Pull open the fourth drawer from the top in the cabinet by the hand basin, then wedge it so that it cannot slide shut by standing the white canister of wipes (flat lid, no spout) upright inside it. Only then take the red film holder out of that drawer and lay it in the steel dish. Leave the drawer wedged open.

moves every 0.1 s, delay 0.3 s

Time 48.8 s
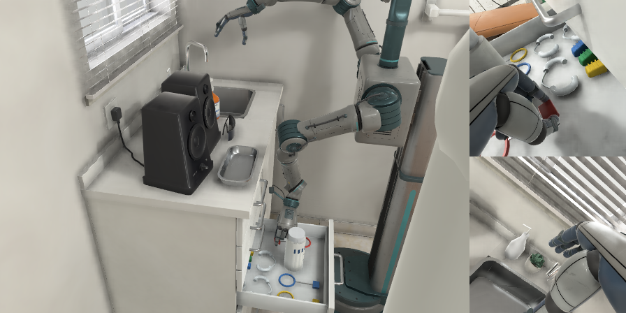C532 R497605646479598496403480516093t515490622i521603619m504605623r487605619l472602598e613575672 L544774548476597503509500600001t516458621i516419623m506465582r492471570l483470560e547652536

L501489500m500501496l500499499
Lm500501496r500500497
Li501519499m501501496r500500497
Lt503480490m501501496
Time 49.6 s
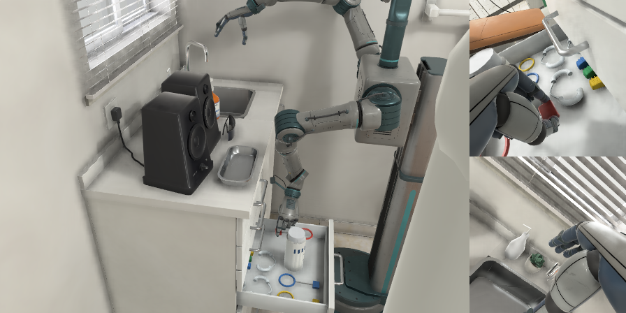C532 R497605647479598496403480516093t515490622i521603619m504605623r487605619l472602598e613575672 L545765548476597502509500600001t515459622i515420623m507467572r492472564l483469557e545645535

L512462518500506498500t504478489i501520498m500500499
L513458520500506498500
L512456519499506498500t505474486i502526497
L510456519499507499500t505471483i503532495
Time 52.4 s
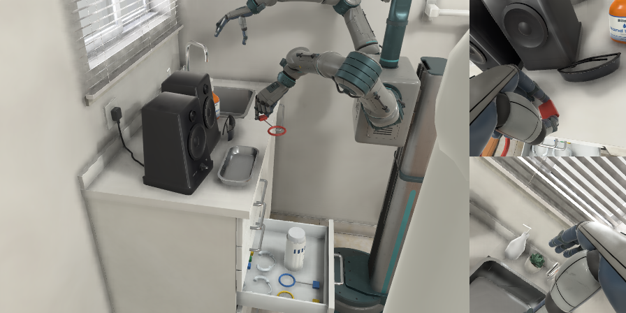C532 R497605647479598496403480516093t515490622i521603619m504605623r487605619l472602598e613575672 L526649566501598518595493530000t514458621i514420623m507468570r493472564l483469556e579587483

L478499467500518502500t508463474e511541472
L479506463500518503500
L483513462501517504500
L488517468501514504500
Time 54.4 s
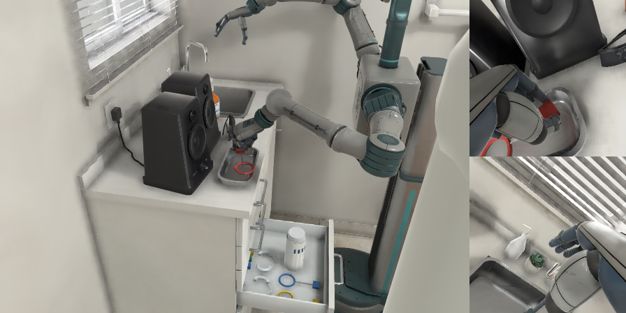C532 R497605647479598496403480516093t515490622i521603619m504605623r487605619l472602598e613575672 L509667536502598519600500494000t518459622i514419623m507468569r492471563l483469555e593626460

L501508500t500494497i501506500m499500500r500500499
Lt500501500i500499500m501500500r500500499l500500499
Lt501502500i500497500m501500500r500500499l501500500
Lt501502500i499496500
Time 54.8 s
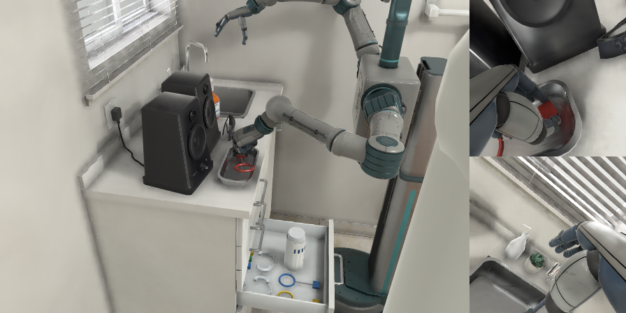C532 R497605646479598496403480516093t515490622i521603619m504605623r487605619l472602598e613575672 L510672536502598519600500494001t517460622i514420623m507468570r492471564l483469556e593628460

hold
hold
Lt499514500i501501500m499499508r500499505l500500502
Lt499517500i501503500m499499511r499499506l500500509
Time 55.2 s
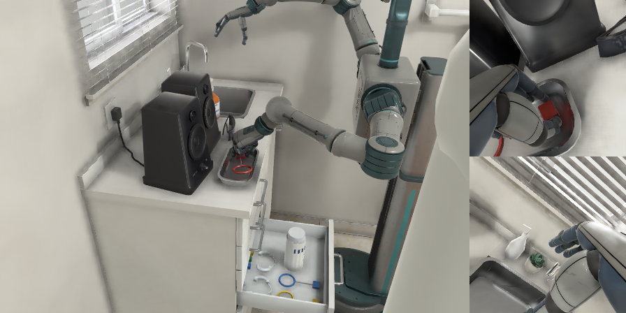C532 R497605647479598496403480516093t515490622i521603619m504605623r487605619l472602598e613575672 L510672536502598519600500494006t517462622i514416623m508468570r492471563l483469556e593628460

Lt498514500i501505500m499497512r499498511l499499511
Lt499507500i501506500m499497509l499499507
Lt499503500i500507500m500499503r500499506
Lm500499503l500499502
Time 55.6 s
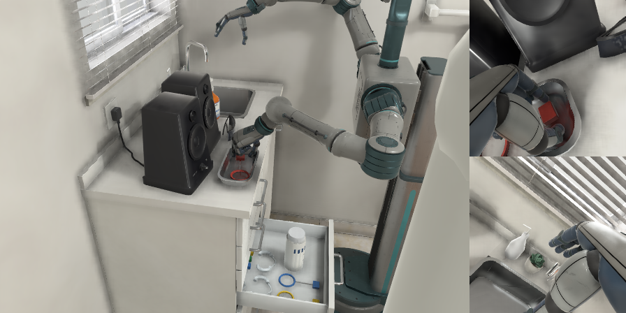C532 R497605647479598496403480516093t515490622i521603619m504605623r487605619l472602598e613575672 L510672536501598519600500494019t516477622i515418623m507466580r492470571l483469563e593628460

Ll500499504
hold
Lt500501500
L500499500
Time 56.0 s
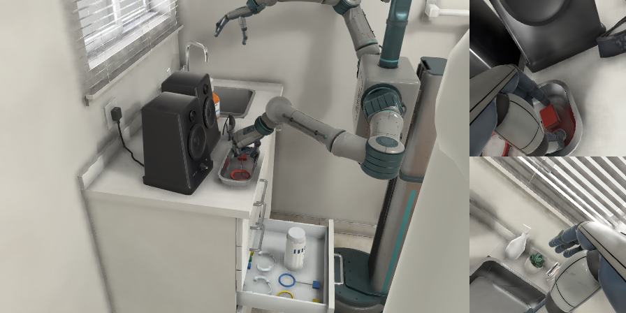C532 R497605647479598496403480516093t515490622i521603619m504605623r487605619l472602598e613575672 L510672536501598519600500494019t515479622i515425623m507465585r492469577l482468567e593628460

L500491500
L499482500
L499476500m500500501l500500501
L500473500t500504500i500496500r500500501
L504472499m500499501
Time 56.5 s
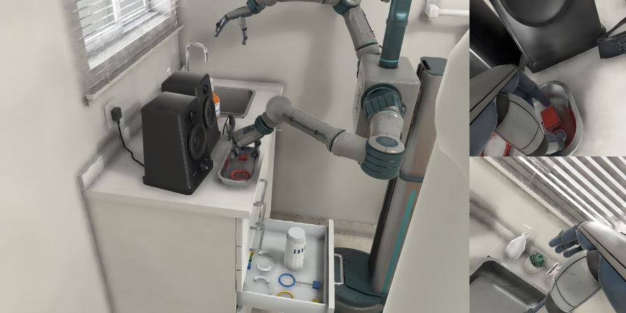C532 R497605646479598496403480516093t515490622i521603619m504605623r487605619l472602598e613575672 L510669536501598519600500494020t515480622i515425623m507464585r492469577l482468569e593627460

L509471498t500505500i500495500l500500501
L518470497t500511500i500489500
L526469496t500504500i500497500
L528468495t500512500i500488499
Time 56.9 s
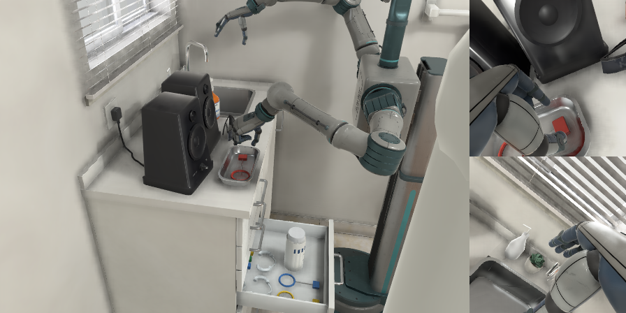C532 R496605647479598496403480516093t515490622i521603619m504605623r487605619l472602598e613575672 L511657535501598519600500494025t515483622i515422623m507464586r492469578l482468570e593625460

Re500500500 L527470495t500504500i500497500e508505498
L522475496t500514500i500486498
L515484497t500513499i501488497
L507490498
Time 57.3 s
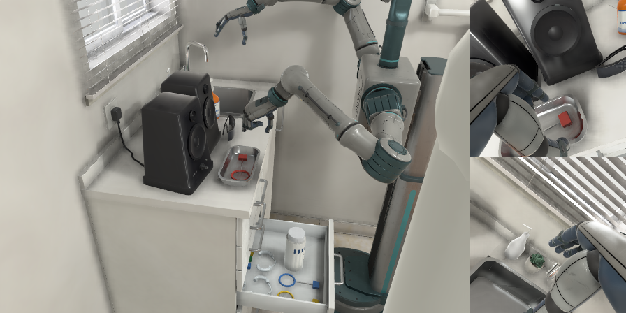C532 R497605646479598496403480516093t515490622i521603619m504605623r487605619l472602598e613575672 L521643534501598519600501494041t515493622i515412622m507463586r492469578l482468570e597630459

Lt500505500
L500500500
hold
hold
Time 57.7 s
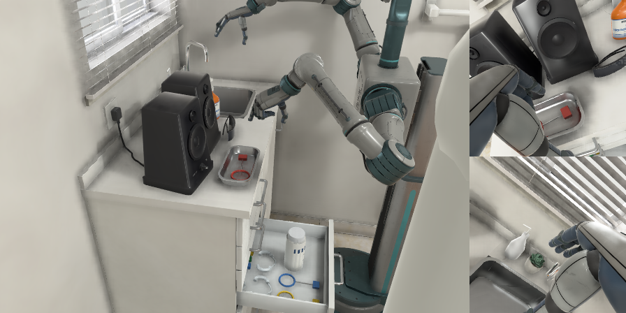C532 R497605647479598496403480516093t515490622i521603619m504605623r487605619l472602598e613575672 L527637532501598519600500494060t515507622i516399619m507463586r492469578l482468570e598630459

hold
hold
hold
hold
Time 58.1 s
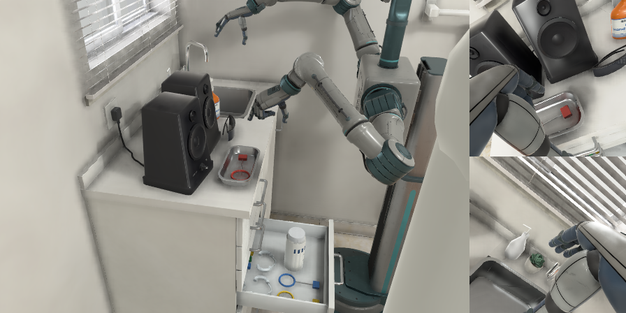C532 R497605647479598496403480516093t515490622i521603619m504605623r487605619l472602598e613575672 L527637532501598519600500494062t515508622i516399619m507463586r492469578l482468570e598630459

hold
hold
hold
hold
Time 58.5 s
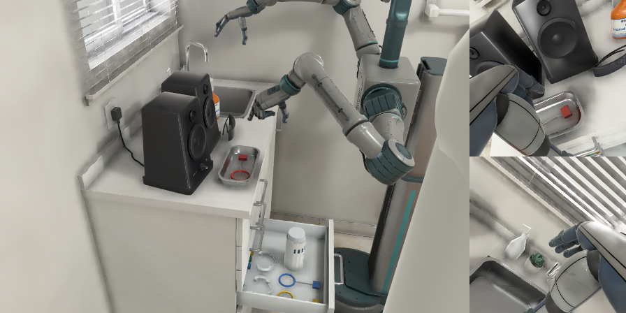C532 R497605647479598496403480516093t515490622i521603619m504605623r487605619l472602598e613575672 L527637532501598519600500494062t515508622i516399619m507463586r492469578l482468570e598630459

done
